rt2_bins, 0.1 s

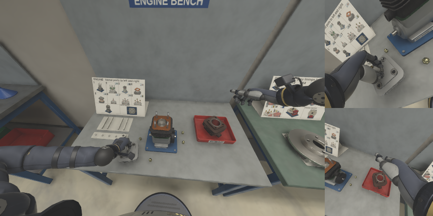R 479 -289 370, 0 39 -92, 100 0 0, 0, tips 64 96 80, 23 80 105, 5 84 111, -13 78 106, -31 68 91. L 385 236 68, 3 0 -100, -100 1 -3, 13, tips 15 -34 124, 24 -60 125, 7 -63 125, -10 -41 57, -22 -42 51. Base. Head 5 46. Camera 131 7 703, 70 6 -72, 8 -100 0

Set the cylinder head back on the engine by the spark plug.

0 128 128 128 128 128 128 255 128 128 128 128 128 128 128 128 128 128 128 128 128 128 128 128 128 135 128 128 128 255 128 128 128 128 128 128 128 128 128 128 127 127 128 128 128 128 128 128 128 128
